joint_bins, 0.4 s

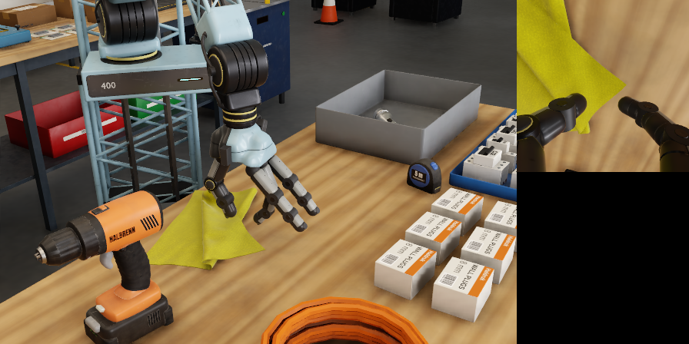R joints -17 39 3 103 -3 38 -34, 689 218 79, 0 0 -100, 57 82 0, 37, tips 0 -31 176, 30 125 157, 0 29 178, -30 125 157. Torso joints 591. Camera 1695 116 641, -89 12 -43, 14 99 -3

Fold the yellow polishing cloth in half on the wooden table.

125 139 126 127 126 120 131 61 128 128 128 128 128 128 128 128 128 128 128 128 128
